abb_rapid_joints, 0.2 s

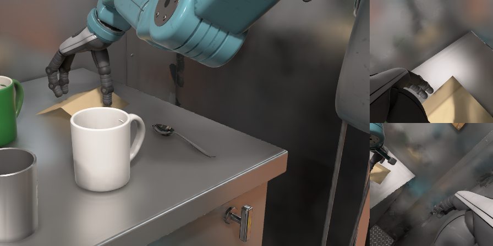R joints 20 -5 -27 130 -14 -114 18, 398 -97 216, 0 0 -100, 100 0 0, 96, tips 15 -12 123, 21 106 124, 4 106 125. L joints 41 8 -35 60 -1 -65 51, 604 182 32, 1 0 -100, -94 -33 -1, 82, tips 15 2 125, 21 -95 125, 4 -95 125. Torso joints 465. Camera -209 740 400, 65 -65 -40, -70 -71 2
T_ROB_R: MoveAbsJ [19.9,-4.9,-26.8,130.4,-14.0,-114.5,18.4], vmax, fine, tool0;
T_ROB_R: g_MoveTo 96.0;
T_ROB_R: Set_thumb [15.0,-12.0,123.1];
T_ROB_R: Set_index [21.2,105.6,124.3];
T_ROB_R: Set_middle [4.0,106.3,125.3];
T_ROB_L: MoveAbsJ [41.2,8.3,-35.4,60.4,-1.0,-65.0,51.0], vmax, fine, tool0;
T_ROB_L: g_MoveTo 81.7;
T_ROB_L: Set_thumb [15.2,1.9,124.7];
T_ROB_L: Set_index [21.3,-94.7,125.1];
T_ROB_L: Set_middle [4.2,-94.9,125.1];
Set_torso [465.4];

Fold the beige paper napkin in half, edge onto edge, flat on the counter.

T_ROB_L: MoveAbsJ [41.1,8.2,-35.5,59.7,-1.3,-64.2,51.2], vmax, fine, tool0;
T_ROB_L: g_MoveTo 81.9;
T_ROB_L: Set_thumb [15.3,1.8,124.7];
T_ROB_L: Set_index [21.3,-94.6,125.0];
T_ROB_L: Set_middle [4.2,-95.0,125.0];
